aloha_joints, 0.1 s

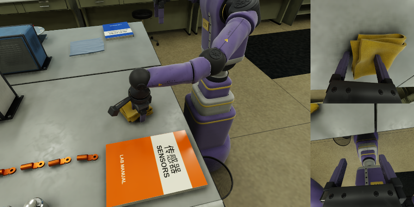R joints 109 9 -67 89 -77 114 -94, 326 23 261, 0 0 -100, 0 -100 0, 68. L joints 69 43 -55 51 78 -83 22, 466 285 20, 9 -22 -97, 34 -91 23, 51. Torso joints 304. Camera 487 756 495, -13 -72 -68, -98 20 -3
[1.208, 0.747, -0.963, 0.895, 1.353, -1.453, 0.392, 0.75, 1.896, 0.153, -1.169, 1.561, -1.351, 1.998, -1.645, 1.00, 0.304]

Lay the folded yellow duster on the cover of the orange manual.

[1.200, 0.740, -0.964, 0.883, 1.352, -1.442, 0.385, 0.17, 1.896, 0.151, -1.170, 1.555, -1.353, 1.998, -1.649, 1.00, 0.304]
